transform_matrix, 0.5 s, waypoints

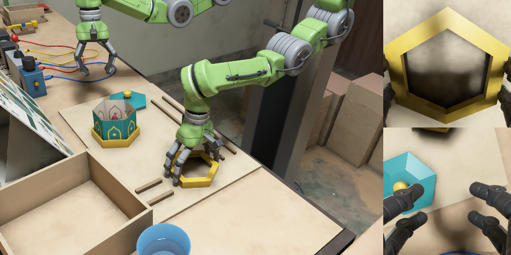R 595 -221 145, 5 16 -99, 94 -33 -1, 48, tips 18 -32 147, 18 32 147, -18 32 147, -18 -32 146. L 537 198 29, 0 0 -100, 100 -1 0, 115, tips 18 65 148, 18 -66 147, -18 -66 147, -18 65 148. Base. Camera 986 700 634, -53 -61 -58, -78 62 7
right matrix: 0.327 0.944 0.051 0.595 0.930 -0.331 0.163 -0.221 0.171 -0.006 -0.985 0.145; gripper: 0.048; thumb: 0.018 -0.032 0.147; index: 0.018 0.032 0.147; middle: -0.018 0.032 0.147; ring: -0.018 -0.032 0.146
left matrix: 0.011 1.000 0.004 0.537 1.000 -0.011 0.001 0.198 0.001 0.004 -1.000 0.029; gripper: 0.115; thumb: 0.018 0.065 0.148; index: 0.018 -0.066 0.147; middle: -0.018 -0.066 0.147; ring: -0.018 0.065 0.148
base: 0.000 0.000 0.000

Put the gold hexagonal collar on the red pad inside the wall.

right matrix: 0.327 0.944 0.051 0.595 0.930 -0.331 0.163 -0.221 0.171 -0.006 -0.985 0.144
left matrix: 0.002 1.000 -0.001 0.540 1.000 -0.002 0.000 0.193 0.000 -0.001 -1.000 0.077; gripper: 0.100; thumb: 0.018 0.028 0.148; index: 0.018 -0.009 0.145; middle: -0.018 -0.009 0.145; ring: -0.018 0.010 0.146
